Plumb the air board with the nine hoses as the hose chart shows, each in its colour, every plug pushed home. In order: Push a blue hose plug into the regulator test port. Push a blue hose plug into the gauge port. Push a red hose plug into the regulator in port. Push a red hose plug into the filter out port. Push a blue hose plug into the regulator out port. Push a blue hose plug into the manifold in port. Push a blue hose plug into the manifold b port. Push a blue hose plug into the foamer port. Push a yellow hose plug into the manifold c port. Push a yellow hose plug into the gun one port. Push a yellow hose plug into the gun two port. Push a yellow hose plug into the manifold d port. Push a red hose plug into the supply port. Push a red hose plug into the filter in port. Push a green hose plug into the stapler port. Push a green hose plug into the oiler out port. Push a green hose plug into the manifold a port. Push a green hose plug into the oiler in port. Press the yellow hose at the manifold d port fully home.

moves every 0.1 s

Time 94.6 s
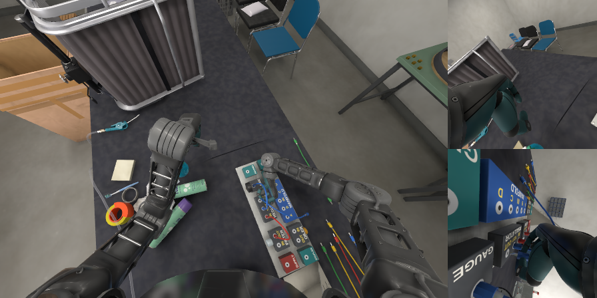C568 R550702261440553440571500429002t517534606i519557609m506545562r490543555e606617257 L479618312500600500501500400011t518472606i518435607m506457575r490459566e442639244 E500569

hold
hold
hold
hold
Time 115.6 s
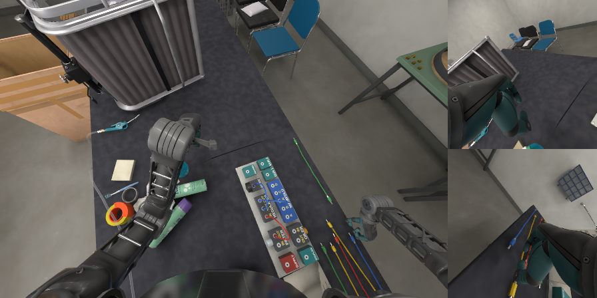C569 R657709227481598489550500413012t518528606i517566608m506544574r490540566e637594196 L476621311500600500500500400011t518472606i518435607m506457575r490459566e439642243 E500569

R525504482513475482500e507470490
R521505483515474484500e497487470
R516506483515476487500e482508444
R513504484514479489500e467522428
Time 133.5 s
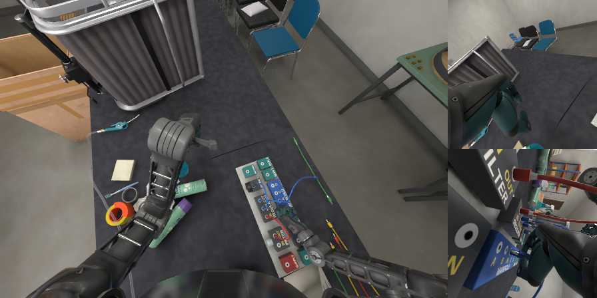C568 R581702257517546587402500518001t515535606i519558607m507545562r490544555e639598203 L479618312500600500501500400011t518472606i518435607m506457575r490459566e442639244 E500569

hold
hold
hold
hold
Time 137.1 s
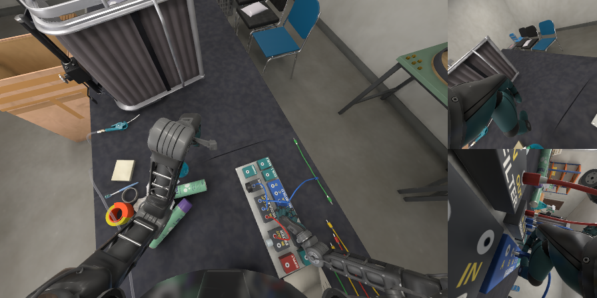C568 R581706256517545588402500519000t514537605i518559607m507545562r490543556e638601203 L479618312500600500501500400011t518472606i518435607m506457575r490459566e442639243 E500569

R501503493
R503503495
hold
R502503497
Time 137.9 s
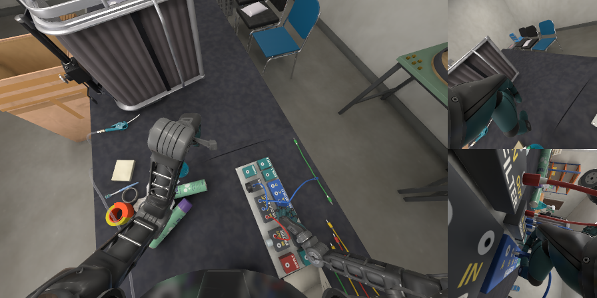C568 R581706255517545588402500519000t513537605i518559607m507545562r490543556e638601202 L479618312500600500501500400011t518472606i518435607m506457575r490459566e442639243 E500569

R501503496
hold
hold
R501501496
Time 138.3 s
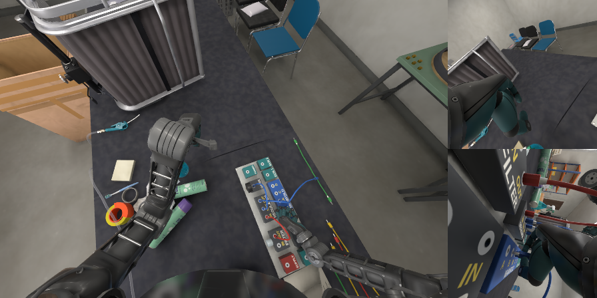C568 R581706255517545588402500519000t513537605i518559607m507545562r490543556e638601202 L479618312500600500501500400011t518472606i518435607m506457575r490459566e442639243 E500569

R501498496
R501495497
R501493498
R501493500t504515492i503485491r500500499
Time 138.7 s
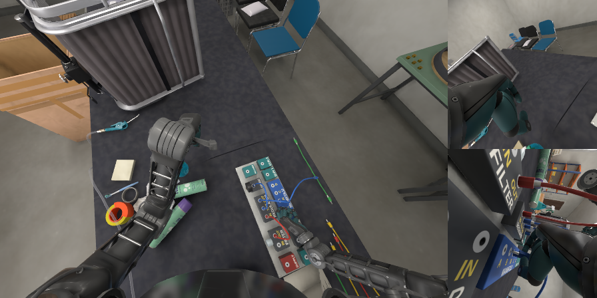C569 R581703255517546587402501518000t515537605i518559607m507545562r490543556e638599203 L479618312500600500501500400011t518472606i518435607m506457575r490459566e442639244 E500569

R500495501t503510495i502489494
R500497501t503506497i502492496r500501499
hold
Rt502508497
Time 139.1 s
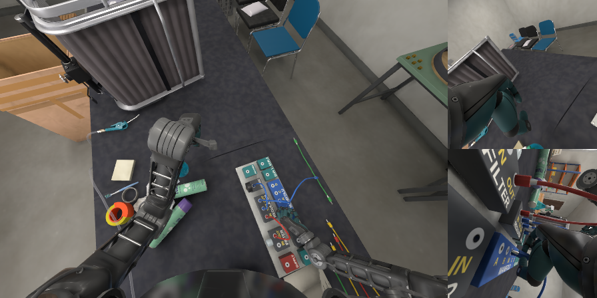C568 R581702255517546587402500518001t516535606i519559608m507545562r490544555e639598203 L479618312500600500501500400011t518472606i518435607m506457575r490459566e442639244 E500569

Rt501508496i501492496
hold
hold
hold
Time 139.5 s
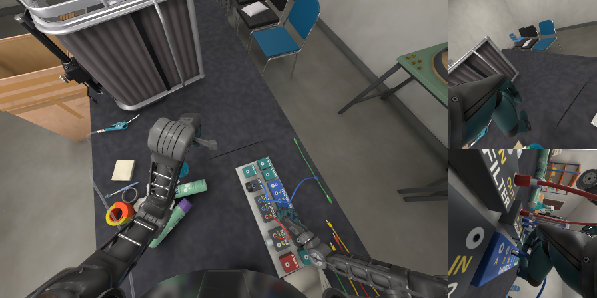C568 R581702255517546587402500518001t515535605i519559608m507545562r490544555e639598203 L479618312500600500501500400011t518472606i518435607m506457575r490459566e442639244 E500569

hold
hold
hold
hold
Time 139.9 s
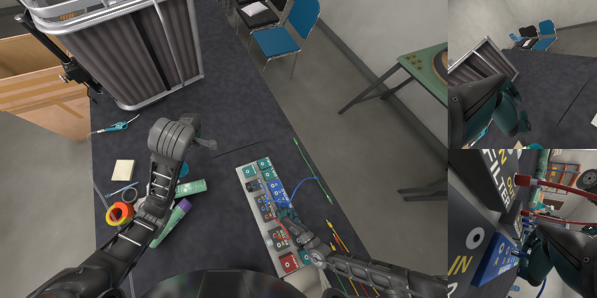C568 R581702255517546587402500518001t515535605i519559608m507545562r490544555e639598203 L479618312500600500501500400011t518472606i518435607m506457575r490459566e442639244 E500569

hold
hold
hold
R499502504
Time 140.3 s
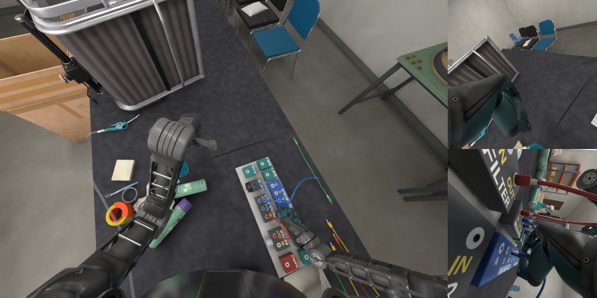C568 R581702255517546587402500518001t515535605i519559608m507545562r490544555e639598203 L479618312500600500501500400011t518472606i518435607m506457575r490459566e442639244 E500569

R499503507
R499504507
R499504504
R499504502
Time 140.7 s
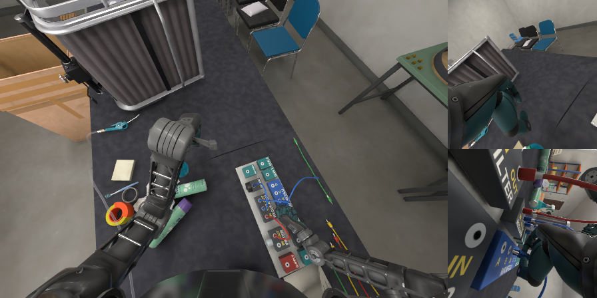C568 R581704257517546587402500518001t515535605i519559608m507545562r490544555e638600203 L479618312500600500501500400011t518472606i518435607m506457575r490459566e442639244 E500569

R500504501
R501504500
R501503499
R500502497
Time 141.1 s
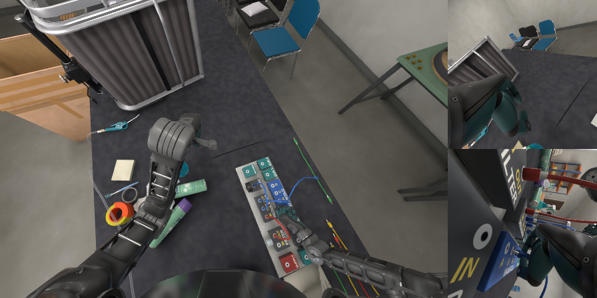C568 R581705257517546587402500518001t515535605i519559608m507545562r490544555e638601203 L479618312500600500501500400011t518472606i518435607m506457575r490459566e442639244 E500569

R500501495
R500501493
R501501492
R501501493t502510496i502490495r500499501
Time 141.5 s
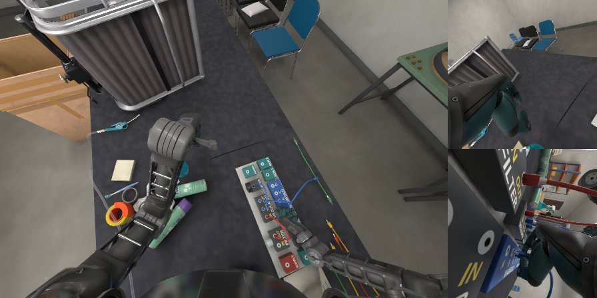C568 R581706255517545588402500519001t515535605i519559608m507545562r490544555e638601203 L479618312500600500501500400011t518472606i518435607m506457575r490459566e442639243 E500569

Rt502512494i502488493
Rt502513493i502487492
Rt502515492i501485491
Rt502516490i501483489
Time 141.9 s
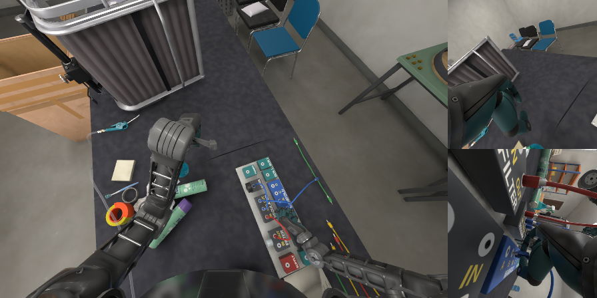C568 R578708253517545588402500519001t516536606i522559608m507545562r490543556e635603200 L477620311500600500500500400011t518472606i518435607m506457575r490459566e440641242 E500569

Rt503517490
hold
Ri502482488
hold
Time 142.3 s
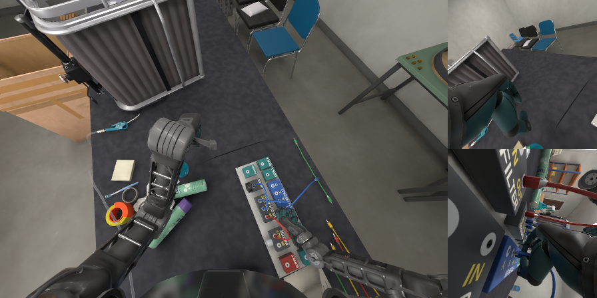C568 R581706255517545588402500519001t515536606i519559608m507545562r490543556e638601202 L479618312500600500501500400011t518472606i518435607m506457575r490459566e442639243 E500569

hold
hold
hold
R501502499
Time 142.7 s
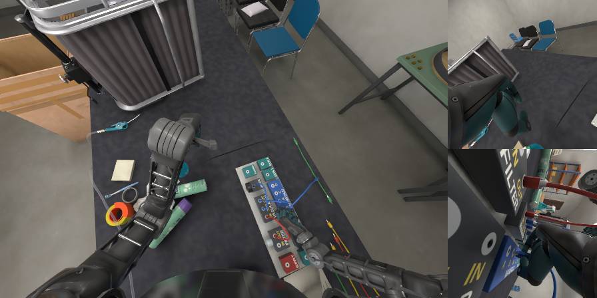C568 R581706255517545588402500518001t515536606i518559608m507545562r490543556e638601202 L479618312500600500501500400011t518472606i518435607m506457575r490459566e442639243 E500569

R502504499
R502508497
R502512496
R501512496
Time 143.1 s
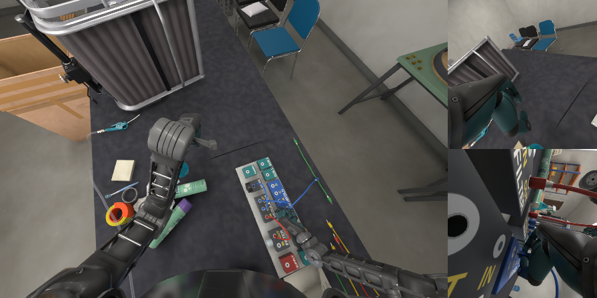C568 R582708254516545588402500519001t515537605i518559608m507545562r490543556e637603202 L479618312500600500501500400011t518472606i518435607m506457575r490459566e442639243 E500569

R502511495
R501508496
hold
hold
R501505496
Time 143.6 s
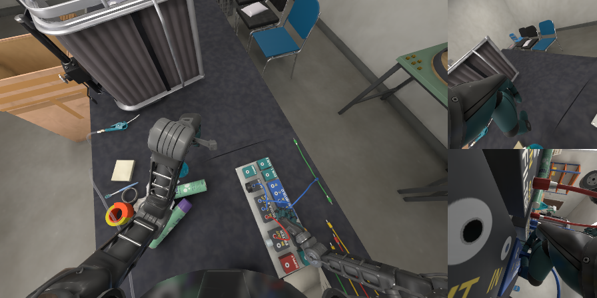C569 R578712253517545588402499519001t514537605i518559608m507545562r490543556e632607200 L476621311500600500500500400011t518472606i518435607m506457575r490459566e439642243 E500569

R501502498
R500499499
R500498500
hold
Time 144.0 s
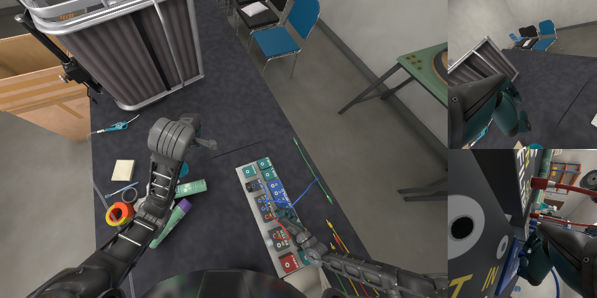C568 R582709255517546587402500518001t516536605i518559608m507545562r490543556e636603202 L479618312500600500501500400011t518472606i518435607m506457575r490459566e442639244 E500569

hold
Rt503513493i503487493
Rt501505498i501495498
Rt499499500i498500500
Rt498496501i494502499
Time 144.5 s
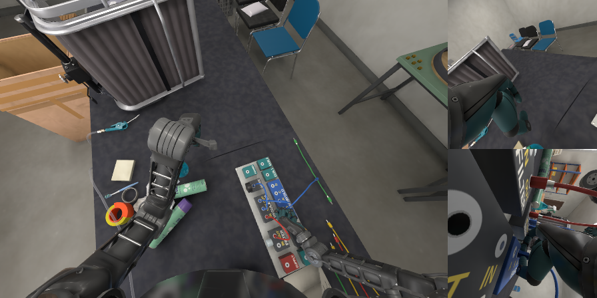C568 R582708255516546587402500518002t516536606i520560609m507545562r490543556e636603202 L479618312500600500501500400011t518472606i518435607m506457575r490459566e442639244 E500569

Rt499495501i498504499
Rt501493500i499506498m500499505r500498504
R500500500t502495500i499505499m500498507r500497506
Rt502498500i499502500m500498508r500497507
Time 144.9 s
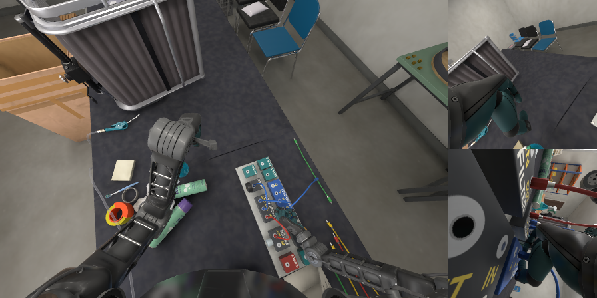C568 R582709255517546587402500518011t516528606i518566607m507544566r490541559e636603202 L479618312500600500501500400011t518472606i518435607m506457575r490459566e442639244 E500569

Rt501500500m500500506r500499506
Rm500501505
Rr500501503
hold
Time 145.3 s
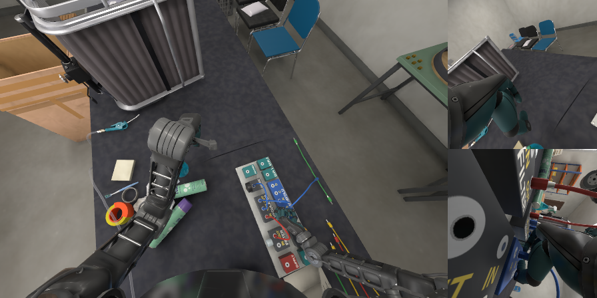C568 R582709254517546587402500518011t517528606i517566608m507544573r490540565e636603202 L479618312500600500501500400011t518472606i518435607m506457575r490459566e442639244 E500569

Rm499500501
R500499499m499500501
R499496494m499500502
R500492487m500500501
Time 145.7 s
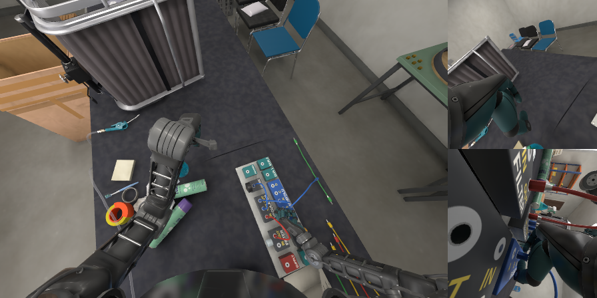C568 R581708253517546587402500518011t517528606i517566608m506544574r490541566e637603202 L479618312500600500501500400011t518472606i518435607m506457575r490459566e442639244 E500569

R510488484498500501500
R521485486496503501500
R529485493494513502500
R530487499493524503500
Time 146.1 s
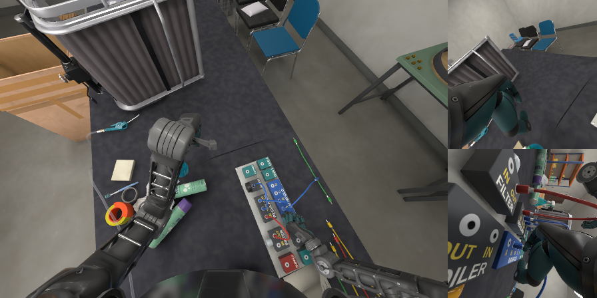C568 R590702248525552582405500530011t517529606i517566608m506544575r490541566e640595202 L479618312500600500501500400011t518472606i518435607m506457575r490459566e442639244 E500569

R529491503492530504500
R528493506493532504500
R528493508494532504500
R527493507495532504500
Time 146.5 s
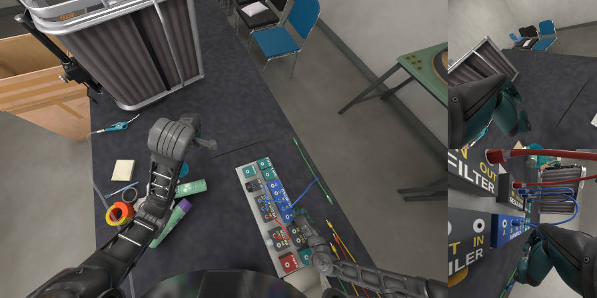C568 R603699250553561558427499568011t517529606i517566608m506544575r490541566e642591203 L479618312500600500501500400011t518472606i518435607m506457575r490459566e442639244 E500569

R528494508495532505500
R528494509496532505500
R527495511497532506500
R524497511497532506500
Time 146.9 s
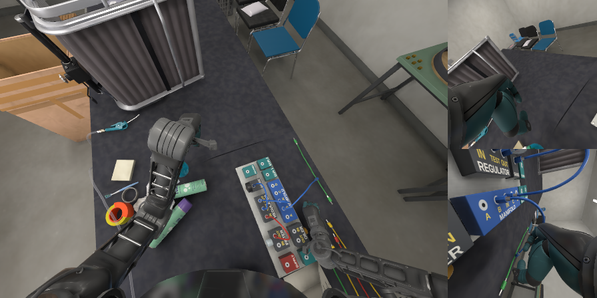C568 R615698252567569527464499593011t517529606i517566608m506544575r490541566e642589204 L479618312500600500501500400011t518472606i518435607m506457575r490459566e442639244 E500569

R522498512498532507500
R521498512499533507500
R519498512500533507500e500503508
R518498512500532507500
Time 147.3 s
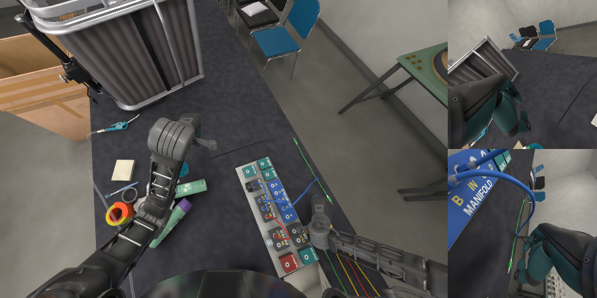C568 R623697256565576495509499600011t517529606i517566608m506544575r490541566e642590207 L479618312500600500501500400011t518472606i518435607m506457575r490459566e442639244 E500569

R518499513501532507500
R517500513502532507500
R515500514503532507500
R514500514503532507500
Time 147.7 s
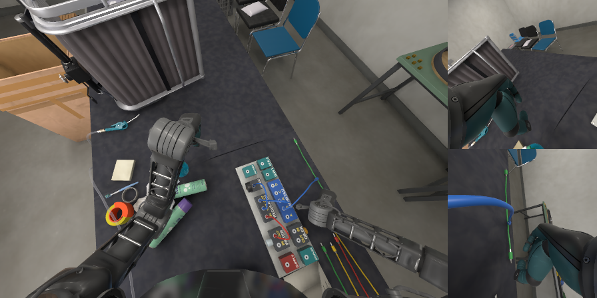C568 R629697261548583471552500585011t517529606i517566608m506544575r490541566e642592209 L479618312500600500501500400011t518472606i518435607m506457575r490459566e442639244 E500569

R512501514504532507500
R511501514505532506500
R509503514507532505500
R509503514507532504500
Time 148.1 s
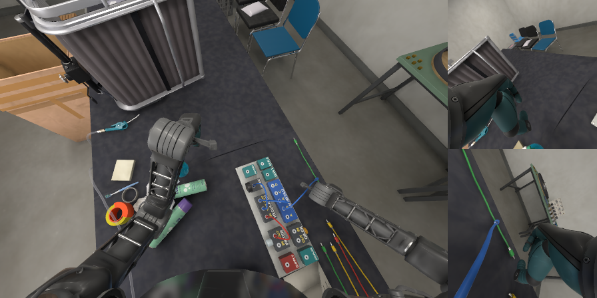C568 R632698266525589461584500554011t517529606i517566608m506544575r490541566e639598210 L479618312500600500501500400011t518472606i518435607m506457575r490459566e442639244 E500569

R508504515507531504500
R508503516508531503500
R506503516509531502500
R504504515509532501500e487521509
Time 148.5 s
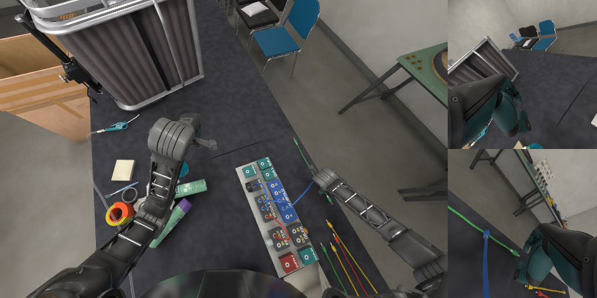C568 R634700273504594465599500512011t517529606i517566608m506544575r490541566e635606212 L479618312500600500501500400011t518472606i518435607m506457575r490459566e442639244 E500569

R502505516508532500500
R502505517508531499500
R501506516508531498500
R501507516508531497500
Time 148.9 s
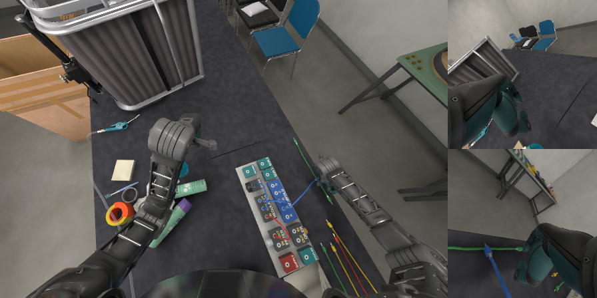C569 R631705278492597477594500467011t517529606i517566608m506544575r490541566e625618215 L476621311500600500500500400011t518472606i518435607m506457575r490459566e439642243 E500569

R500509516508532496500
R499510516507532495500
R499511514506531495500
R499511514506529495500e481513521
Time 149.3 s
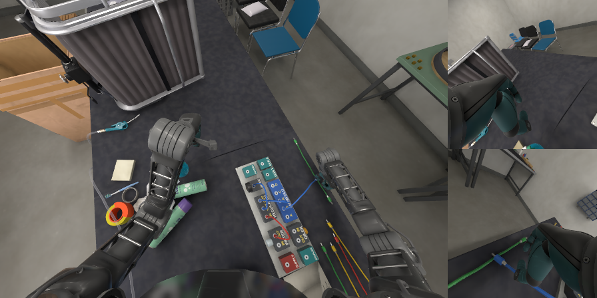C569 R631709285491599491570500429011t517529606i517566608m506544575r490541566e616627222 L476621311500600500500500400011t518472606i518435607m506457575r490459566e439642243 E500569

R500511511505525495500e484509519
R500509509503521495500e486507517
R500508506502514497500
R501507506501508498500
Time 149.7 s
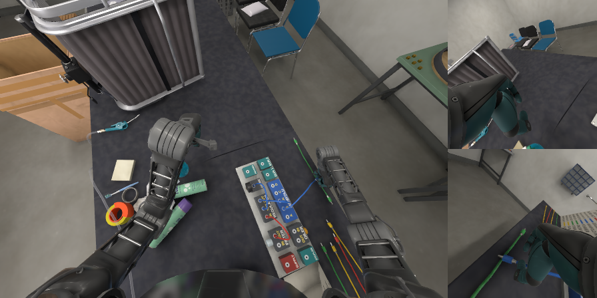C568 R634711290495600497550500413011t517529606i517566608m506544575r490541566e613627231 L479618312500600500501500400011t518472606i518435607m506457575r490459566e442639243 E500569

R502504503501504499500
hold
R500500500500500500500
hold
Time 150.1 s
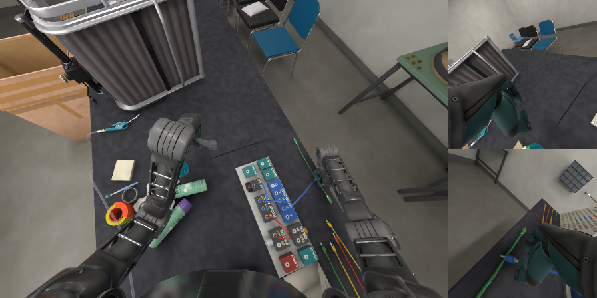C568 R635711291495600498548500412011t517529606i517566608m506544575r490541566e612628232 L479618312500600500501500400011t518472606i518435607m506457575r490459566e442639244 E500569

hold
R501505500
R502511500499500501500
R502516502498501503500
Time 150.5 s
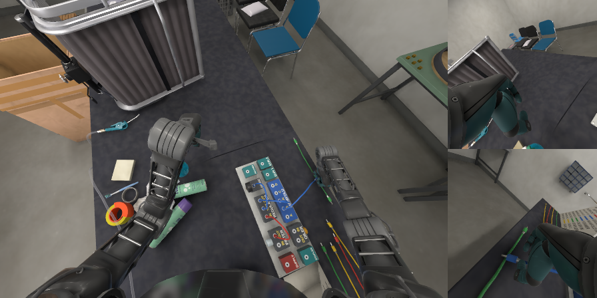C568 R635714291494600497548500412011t517529606i517566608m506544575r490541566e611628234 L479618312500600500501500400011t518472606i518435607m506457575r490459566e442639244 E500569

R503516504498501504500
R503516503
R503514502
R502511502
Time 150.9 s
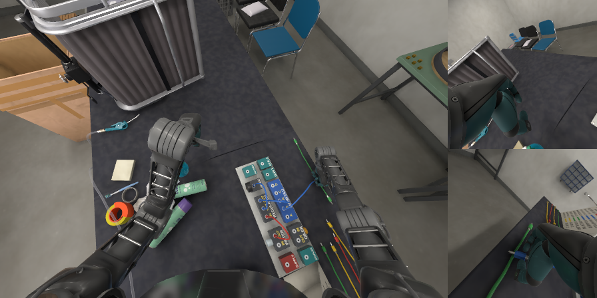C568 R636720292491599495547500412011t517529606i517566608m506544575r490541566e607628240 L479618312500600500501500400011t518472606i518435607m506457575r490459566e442639244 E500569

R502506502
hold
hold
hold
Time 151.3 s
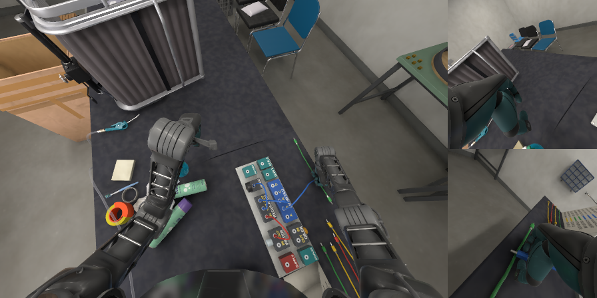C568 R636721292491599495547500412011t517529606i517566608m506544575r490541566e606628242 L479618312500600500501500400011t518472606i518435607m506457575r490459566e442639244 E500569

hold
R501500501t500505500i500495500
hold
R500500501i500495500
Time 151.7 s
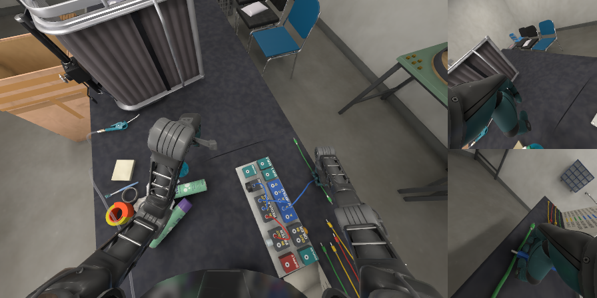C568 R637721293491599495547500412005t517532606i518562608m506543575r490541566e606628243 L479618312500600500501500400011t518472606i518435607m506457575r490459566e442639244 E500569

Ri501495500
Ri501495500
Rt501499499i501497498
Rt501507495i501492494m500500497r500500498
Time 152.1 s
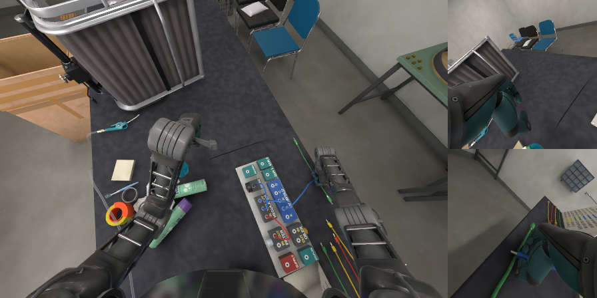C568 R637721293491599495547500412004t518532606i519559608m506544574r490541566e606628243 L479618312500600500501500400011t518472606i518435607m506457575r490459566e442639244 E500569

R500499500t502514492i503487491r500500497
R500497500t502518491i503483490m500500497
R500493500m500500497r500500497
R500487500i497485492m500500497r500500497
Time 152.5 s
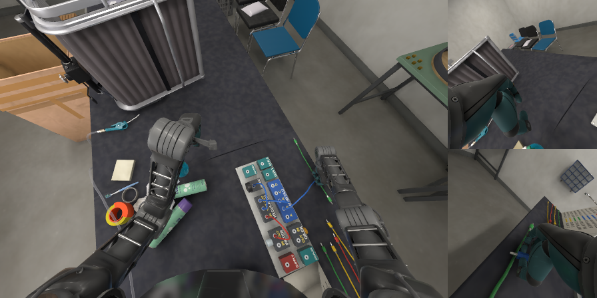C568 R636719293491599495547500412001t516534606i521557607m506544570r490541562e607628242 L479618312500600500501500400011t518472606i518435607m506457575r490459566e442639244 E500569

R500482501i500484491m500500497
R500480500t503517490i502484490m500500497r500500497
R500482500
R500489500m500500497r500501497
